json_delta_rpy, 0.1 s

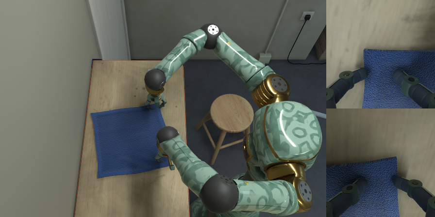R 398 -187 13, 0 0 -100, -98 -19 0, 23, tips 0 -17 96, 0 17 97. L 360 12 13, 0 0 -100, 98 19 0, 22, tips 0 16 97, 0 -16 97. Camera 381 429 1088, -1 -49 -87, -100 0 1

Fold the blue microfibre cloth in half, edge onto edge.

{"right": {"position": {"x": -0.1, "y": 0.1, "z": -1.0}, "grip": 0.28}, "left": {"position": {"x": -0.1, "y": 0.1, "z": -1.9}, "grip": 0.27}}
